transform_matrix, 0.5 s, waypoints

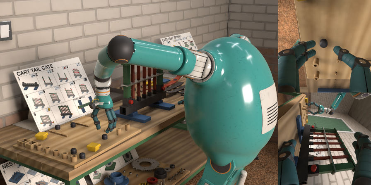R 287 -174 962, 23 95 21, -24 -16 96, 126, tips 0 -75 146, 12 74 147, -12 74 147. L 349 385 913, 0 0 -100, 100 3 0, 40, tips 0 29 145, 12 -28 147, -12 -28 146. Base. Camera -721 1568 1523, 58 -77 -28, -80 -60 -1
right matrix: -0.944 -0.235 0.230 0.287 0.271 -0.155 0.950 -0.174 -0.188 0.959 0.210 0.962; gripper: 0.126; thumb: 0.000 -0.075 0.146; index: 0.012 0.074 0.147; middle: -0.012 0.074 0.147
left matrix: -0.028 1.000 0.002 0.349 1.000 0.028 0.001 0.385 0.001 0.002 -1.000 0.913; gripper: 0.040; thumb: 0.000 0.029 0.145; index: 0.012 -0.028 0.147; middle: -0.012 -0.028 0.146
base: 0.000 0.000 0.000

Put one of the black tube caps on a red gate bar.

right matrix: -0.944 -0.235 0.231 0.287 0.271 -0.155 0.950 -0.174 -0.187 0.960 0.210 0.962
left matrix: -0.019 1.000 0.001 0.350 1.000 0.019 0.002 0.384 0.002 0.001 -1.000 0.886; gripper: 0.038; thumb: 0.000 0.028 0.145; index: 0.012 -0.027 0.147; middle: -0.012 -0.027 0.146
